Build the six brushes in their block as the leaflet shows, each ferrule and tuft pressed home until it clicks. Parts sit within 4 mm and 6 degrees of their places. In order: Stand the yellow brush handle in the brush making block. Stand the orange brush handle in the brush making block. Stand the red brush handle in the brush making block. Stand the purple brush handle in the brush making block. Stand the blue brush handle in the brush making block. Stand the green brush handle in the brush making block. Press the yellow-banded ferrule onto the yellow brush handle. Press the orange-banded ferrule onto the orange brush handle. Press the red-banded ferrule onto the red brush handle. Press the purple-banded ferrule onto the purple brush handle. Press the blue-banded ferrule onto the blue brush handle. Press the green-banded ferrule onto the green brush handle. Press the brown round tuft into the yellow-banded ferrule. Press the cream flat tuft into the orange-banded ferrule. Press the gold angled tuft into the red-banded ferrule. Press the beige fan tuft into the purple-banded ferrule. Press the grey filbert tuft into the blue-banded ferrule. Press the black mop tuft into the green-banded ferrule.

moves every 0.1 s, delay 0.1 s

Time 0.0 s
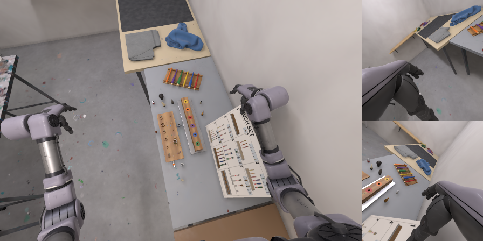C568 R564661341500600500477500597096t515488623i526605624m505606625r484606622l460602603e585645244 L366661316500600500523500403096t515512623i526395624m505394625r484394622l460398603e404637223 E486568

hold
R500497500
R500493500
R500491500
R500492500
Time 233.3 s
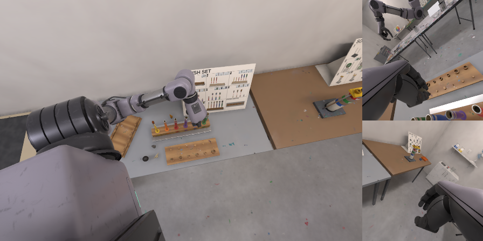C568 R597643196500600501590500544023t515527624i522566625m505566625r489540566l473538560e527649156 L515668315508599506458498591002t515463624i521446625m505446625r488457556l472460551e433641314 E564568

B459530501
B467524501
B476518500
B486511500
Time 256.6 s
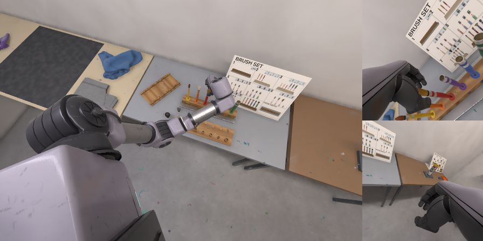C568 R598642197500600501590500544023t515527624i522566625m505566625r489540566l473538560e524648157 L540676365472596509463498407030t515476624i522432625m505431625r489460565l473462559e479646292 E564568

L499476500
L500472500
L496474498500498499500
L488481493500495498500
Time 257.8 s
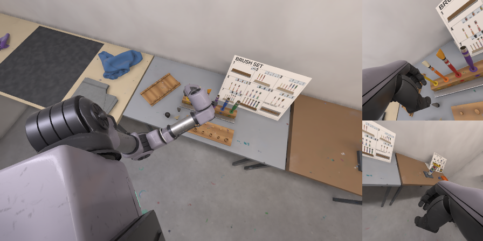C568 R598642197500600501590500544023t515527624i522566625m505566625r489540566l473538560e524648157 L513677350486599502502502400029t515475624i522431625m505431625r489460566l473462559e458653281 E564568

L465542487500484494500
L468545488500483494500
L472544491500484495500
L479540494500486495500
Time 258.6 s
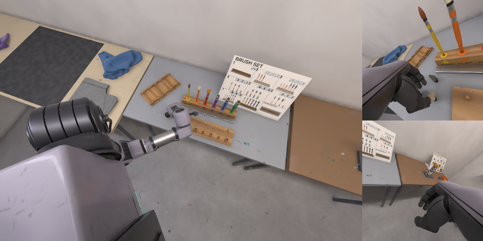C568 R598642197500600500590500544023t515527624i522566625m505566625r489540566l473538560e524648157 L494708343500600500539500408029t515475624i522431625m505431625r489460566l473462559e437653272 E564568

L500501500
hold
hold
L500507500
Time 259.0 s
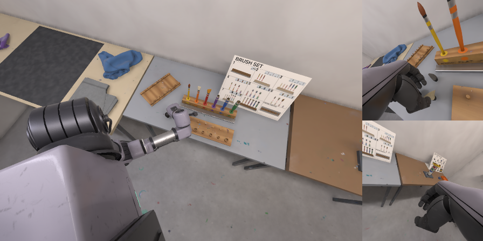C568 R598642197500600501590500544023t515527624i522566625m505566625r489540566l473538560e524648157 L494709343500600501540501408029t515475624i522431625m505431625r489460566l473462559e437653272 E564568

L500514500499501500500
L500519499
L500520500
L500518500
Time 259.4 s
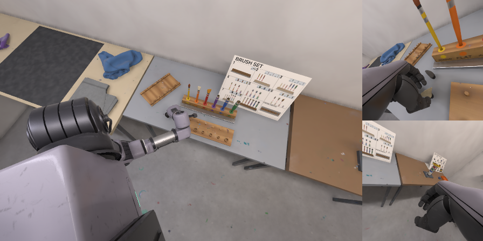C568 R598642197500600500590500544023t515527624i522566625m505566625r489540566l473538560e524648157 L493715343499600500539500408029t515475624i522431625m505431625r489460566l473462559e438653273 E564568

L500514500
hold
L500502500
hold
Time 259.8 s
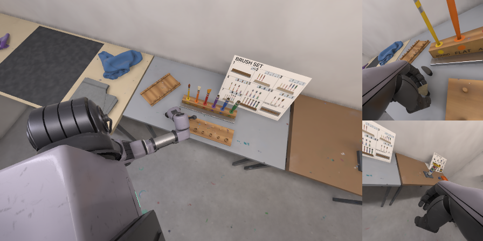C568 R598642197500600501590500544023t515527624i522566625m505566625r489540566l473538560e524648157 L494720343500600500539500408029t515475624i522431625m505431625r489460566l473462559e439653273 E564568

hold
Li500501500m500501500
Lt500497500i500505500m500505500
hold
Lt500497500i500505500m500505500
Lt500497500i500505500m500505500
Li500505500m500505500
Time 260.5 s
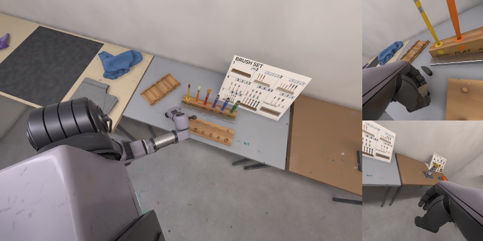C568 R598642197500600501590500544023t515527624i522566625m505566625r489540566l473538560e524648157 L494719343500600500539500408021t515472624i522436625m505436625r489460566l473462559e439653273 E564568

Lt500497500i500505500m500505500
Lt500497500i500505500m500505500
Lt500497500i500505500m500505500
Lt500497500i499505500m500505500
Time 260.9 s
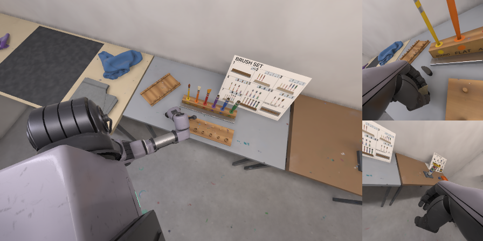C568 R598642197500600501590500544023t515527624i522566625m505566625r489540566l473538560e524648157 L493719343500600500539500408012t515469624i521442625m505442625r489460566l473462559e439653273 E564568

L500499500t500498499i500502499m500501499
L500493500t501490497i500504498m500503498r500500498l500500498
L500487500t502483495i499507497m500506496r500500497
L500483501t502482494i499508497m500508496l500500497
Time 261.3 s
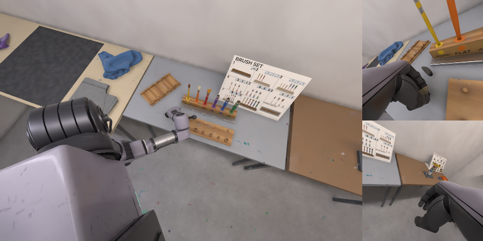C568 R598642197500600500590500544023t515527624i522566625m505566625r489540566l473538560e524648157 L493718343500600500539500408010t515468624i521444625m505444625r489460566l473462559e438653273 E564568

L500485501i499510496r500500497
L500491500m500509496r500500497l500500498
Lt501490497i499508497m500506497l500500498
Lm500506498r500500497l500500498
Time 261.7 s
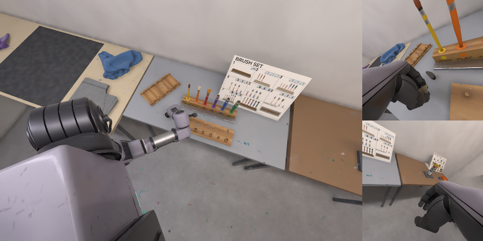C568 R598642197500600501590500544023t515527624i522566625m505566625r489540566l473538560e524648157 L494713343500600500539500408007t515466624i521444625m505444625r489460562l473462556e437653273 E564568

Lt501489497l500500498
L501498500r500499497l500499498
L506492499500501500500
L513483499500503500500
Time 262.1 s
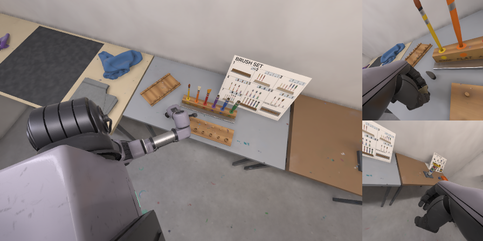C568 R598642197500600500590500544023t515527624i522566625m505566625r489540566l473538560e524648157 L494712343500600500539500408008t515467624i521444625m505445625r489460558l473462554e437653273 E564568

L523472498500506500500i499507498r500499499l500499498
L531464498500509500500
L536460499499511500500
L540458501499512500500t501487496r500499499l500499499
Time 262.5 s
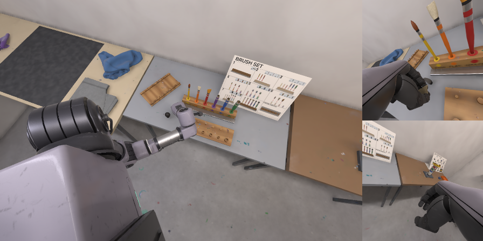C568 R598642197500600500590500544023t515527624i522566625m505566625r489540566l473538560e524648157 L502702343500600500531500405008t515467624i521444626m505445625r488458557l472461551e443653271 E564568

L541460503499512501500
L542460505499513501500
L543461507499514500500
L544462510499515500500
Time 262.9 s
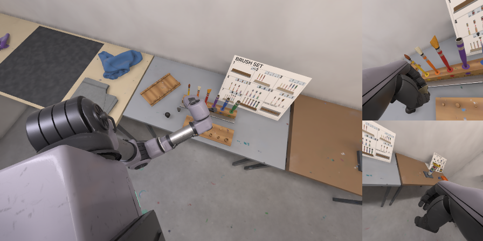C568 R598642197500600500590500544023t515527624i522566625m505566625r489540566l473538560e524648157 L519685344498600498514499401008t515467624i521444626m505445625r488457556l472460551e458653273 E564568

L543467513499515500500
L545470517499517500500
L546476523499518500500
L543484526499518500500
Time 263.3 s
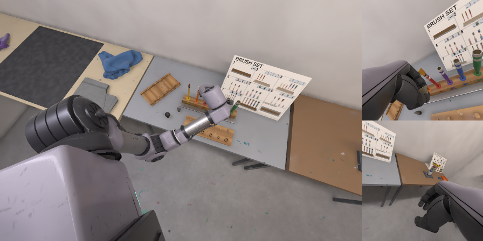C568 R598642197500600500590500544023t515527624i522566625m505566625r489540566l473538560e524648157 L538670349498600497491497400008t515467624i521444626m505445625r488457556l472460551e474649281 E564568

L535496525499515500500t501484495i499509496m500507496
L523507521500511500500t501483494m500508496
L512515512500506499500
L504516505
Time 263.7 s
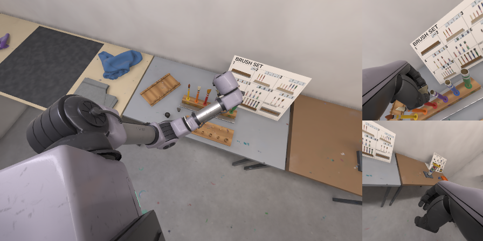C568 R598642197500600501590500544023t515527624i522566625m505566625r489540566l473538560e524648157 L552668359496600496470495405008t515467624i521445625m505445625r488457556l472460551e484644292 E564568

L501512500
hold
L500501500
hold
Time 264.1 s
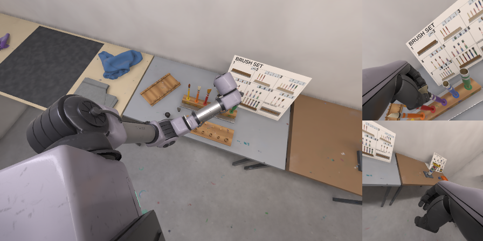C568 R598642197500600500590500544023t515527624i522566625m505566625r489540566l473538560e524648157 L554672360497600497468496405007t515467624i521444625m505445625r488457556l472460551e483644292 E564568

hold
hold
L500501500500501501500
L500502501500504502500
L500503501500504502500
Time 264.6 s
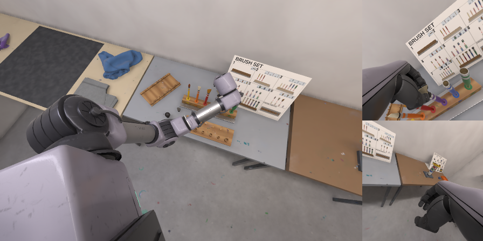C568 R598642197500600501590500544023t515527624i522566625m505566625r489540566l473538560e524648157 L553672360496600497467496406007t515467624i521444625m505445625r488457556l472460551e483644292 E564568

L500503501
L500503500
L500504500
L500505500
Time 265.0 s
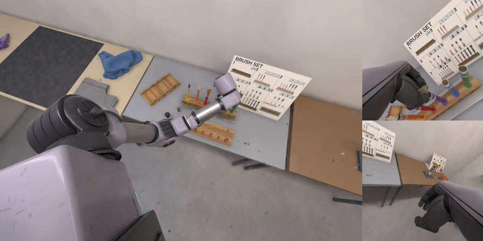C568 R598642197500600500590500544023t515527624i522566625m505566625r489540566l473538560e524648157 L553674360495600497465495407007t515467624i521444625m505445625r488457556l472460551e483644293 E564568

L500505500
L500505500
L500505500
L500505500
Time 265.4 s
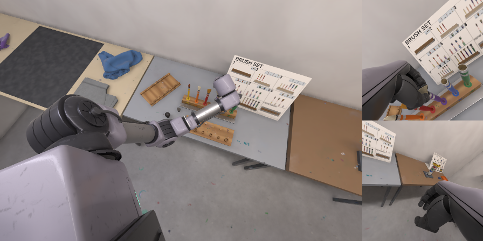C568 R598642197500600501590500544023t515527624i522566625m505566625r489540566l473538560e524648157 L553676361495600497464495407007t515467624i521444625m505445625r488457556l472460551e483644293 E564568

L500505500
hold
L499504499
hold
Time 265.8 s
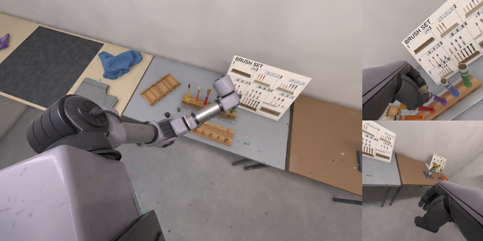C568 R598642197500600501590500544023t515527624i522566625m505566625r489540566l473538560e524648157 L554677361495600497465495407007t515467624i521444625m505445625r488457556l472460551e482644292 E564568

L500500500
L499500499
hold
hold
hold
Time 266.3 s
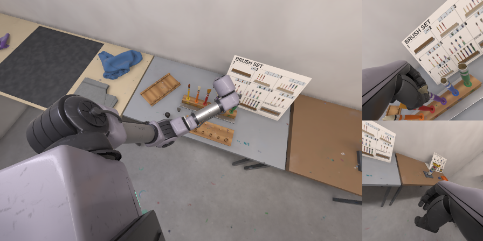C568 R598642197500600501590500544023t515527624i522566625m505566625r489540566l473538560e524648157 L553677361495600497465495407007t515467624i521444625m505445625r488457556l472460551e482644292 E564568

hold
Lt502485495m500507496
Lt501493499i500504499m500503499
Lt500501500i500499500m500500501
Lm500499500
Li500499500
Lt500500499i500499500m500499500
Lt500502500i500498500m500498500
Lt500506500i501494500m500493500r500501502l500501501
Lt500510500i501489500m500486499r500501505l500501504
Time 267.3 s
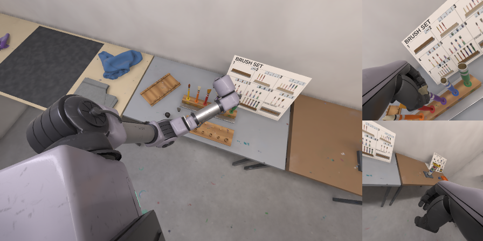C568 R598642197500600501590500544023t515527624i522566625m505566625r489540566l473538560e524648157 L553677361495600497465495407012t515469623i521442625m505443626r488457556l472460551e482644292 E564568

Lt500508501i501490500m500489500r500503506l501503505
Lt500504501r500502506l501502506
Lt500499500r500501505l500501505
Lt500498500
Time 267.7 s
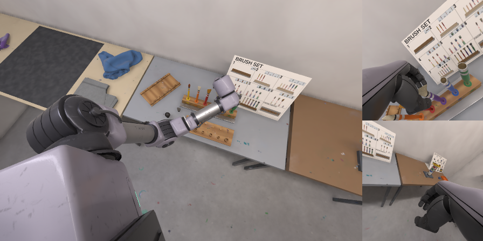C568 R598642197500600501590500544023t515527624i522566625m505566625r489540566l473538560e524648157 L553677361495600497465495407033t515478624i522431625m505430625r489460562l473463556e482644292 E564568

L500492500r500500502
L500482500l500500501
L499475500r500500501
L498472499
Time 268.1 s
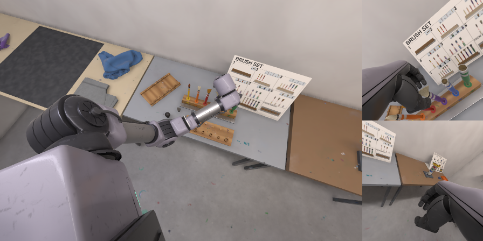C568 R598642197500600501590500544023t515527624i522566625m505566625r489540566l473538560e524648157 L553673360495600497465495407031t515477624i522430625m505430625r489460565l473462559e483644293 E564568

L490476494
L479483488500500499500
L465496483501500499500
L454507481501499498500
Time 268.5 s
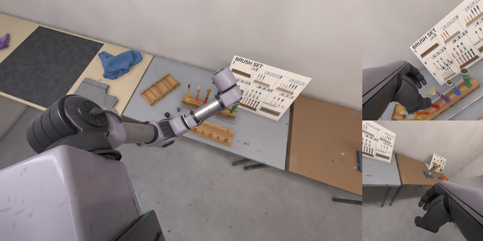C568 R598642197500600501590500544023t515527624i522566625m505566625r489540566l473538560e524648157 L549664358496600497465496407031t515476624i522430625m505430625r489460566l473463559e481645292 E564568

L448516484
L447522489501499499500
L450528495501499499500
L451534498
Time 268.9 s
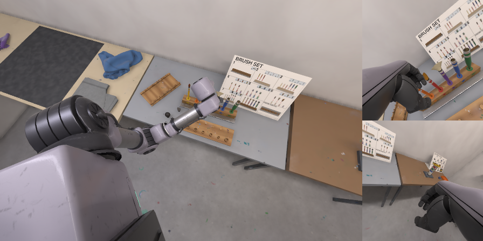C568 R598642197500600501590500544023t515527624i522566625m505566625r489540566l473538560e524648157 L529669352498600499465499406031t515476624i522430625m505430625r489460566l473463559e460652286 E564568

L454538503500499499500
L457540507
L462541510
L466543512
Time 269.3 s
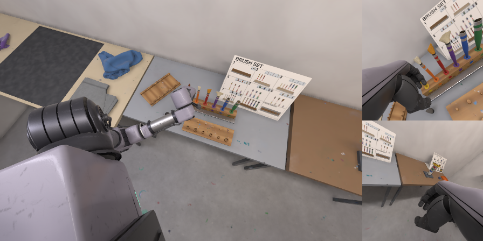C568 R598642197500600501590500544023t515527624i522566625m505566625r489540566l473538560e524648157 L510684352499600500467499406031t515476624i522430625m505430625r489460566l473463559e432650288 E564568

L473542512
L479540511
L489532507
L496523503
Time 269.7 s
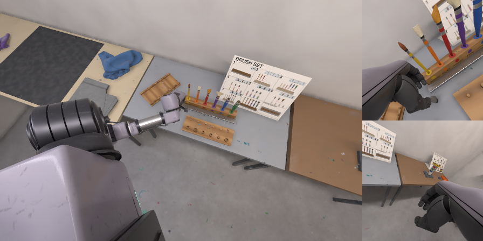C568 R598642197500600501590500544023t515527624i522566625m505566625r489540566l473538560e524648157 L498702357499600499467499406031t515476624i522430625m505430625r489460566l473463559e420646291 E564568

L499514501
hold
L500501500
hold
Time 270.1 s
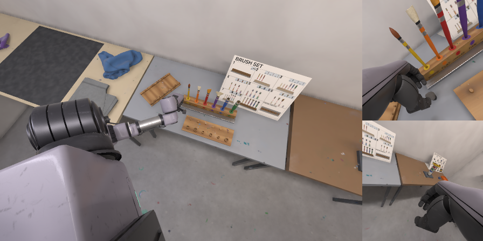C568 R598642197500600500590500544023t515527624i522566625m505566625r489540566l473538560e524648157 L496708358499600499467499406031t515476624i522430625m505430625r489460566l473463559e421647290 E564568

hold
L500504500
L500511501500501500500
L500517500
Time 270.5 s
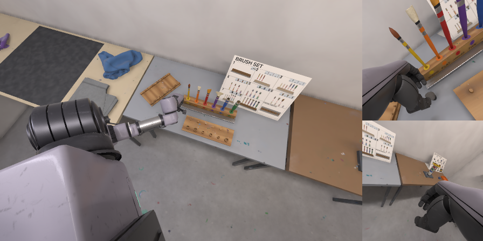C568 R598642197500600501590500544023t515527624i522566625m505566625r489540566l473538560e524648157 L496709358499600500467499406031t515476624i522430625m505430625r489460566l473463559e421647289 E564568

L500521500
L501520499
L501515500
L500509500
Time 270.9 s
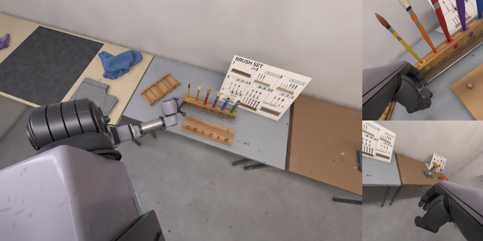C568 R598642197500600500590500544023t515527624i522566625m505566625r489540566l473538560e524648157 L497717358499600499466499406031t515476624i522430625m505430625r489460566l473463559e424648288 E564568

hold
hold
Lt500499500i500501500m500501500
Lt500496500i500504500m500504500
Lt500495500i500505500m500505500
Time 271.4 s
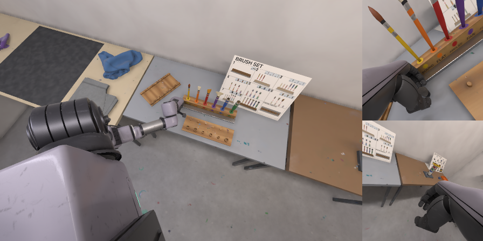C568 R598642197500600501590500544023t515527624i522566625m505566625r489540566l473538560e524648157 L497719358500600500466499406030t515476624i522431625m505430625r489460566l473463559e425649288 E564568

Lt500495500i500505500m500505500
Lt500496500i500505500m500505500
Lt500496500i500505500m500505500
Lt500496500i500505500m500505500
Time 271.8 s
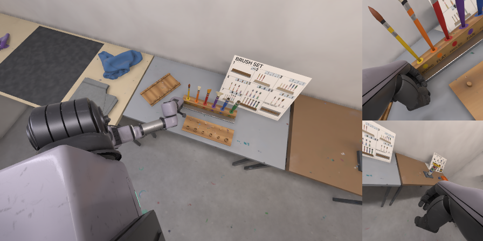C568 R598642197500600501590500544023t515527624i522566625m505566625r489540566l473538560e524648157 L497719358499600500466499406018t515470624i522437625m505437625r489460566l473463559e425649288 E564568

Lt500496500i499505500m500505500
Lt500496500i499505500m500505500
Lt500501500i499506500m500501500
Lt501494498i500503498m500503498
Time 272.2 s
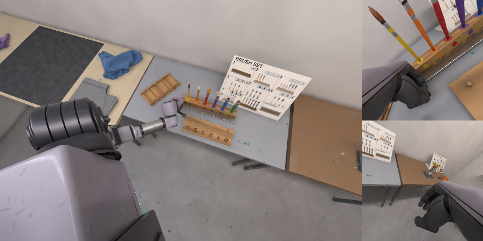C568 R598642197500600501590500544023t515527624i522566625m505566625r489540566l473538560e524648157 L497719358500600500466499406011t515468625i521442626m505442626r489460566l473463559e425649288 E564568

Lt501486496i500505498m500505497r500500497l500500498
Lt502482494i500505497m500507497
L500495500t501486496m500505498r500500497l500500497
L500488500i499507498m500507498r500500497
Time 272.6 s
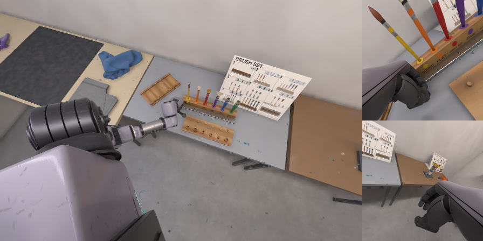C568 R598642197500600501590500544023t515527624i522566625m505566625r489540566l473538560e524648157 L497719358499600499466499406009t515466624i521443625m505442625r489460563l473463558e425649288 E564568

L500484501m500507497r500500497l500500498
L500484501r500500497l500500498
L500488501
Lt501487496r500499497l500500498
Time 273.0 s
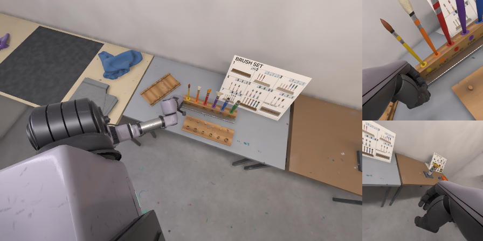C568 R598642197500600501590500544023t515527624i522566625m505566625r489540566l473538560e524648157 L497713358500600500466500406009t515466624i521443626m505442625r489460560l473463555e423648289 E564568

hold
Lr500499498l500499498
hold
L502493498r500499499l500499498
L504483497
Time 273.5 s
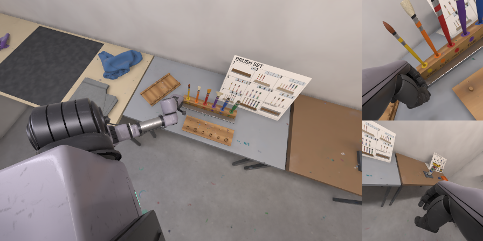C568 R598642197500600500590500544023t515527624i522566625m505566625r489540566l473538560e524648157 L497712358499600500466499406009t515466624i521443626m505442625r488459557l473462553e422647289 E564568

L511472493
L520463489r500499499l500499499
L530459484500501500500t501485495i499508497m500507497
L536458483t501483494m500508496l500499500
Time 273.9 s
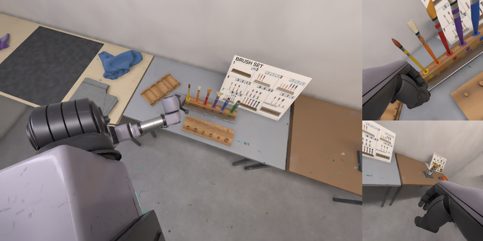C568 R598642197500600501590500544023t515527624i522566625m505566625r489540566l473538560e524648157 L501702355500600500466500406009t515466624i521443626m505442625r488458556l473461551e423648288 E564568

L540461484t502481493i499509496m500509496l500499500
L542462485500501501500
L544465488t502482494
L546468492501501501500t501487496i500506498m500506497
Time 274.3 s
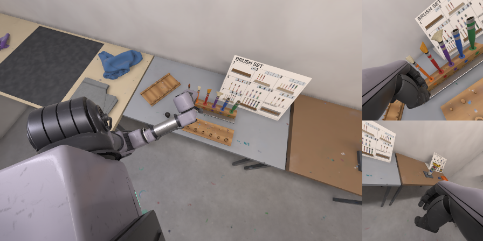C568 R598642197500600500590500544023t515527624i522566625m505566625r489540566l473538560e524648157 L517685348499600500465500406008t515466624i521443625m505442625r488457556l472460551e441653281 E564568

L549470496501502500500
L551472498
L550475503500501501500m500507497
L552477507
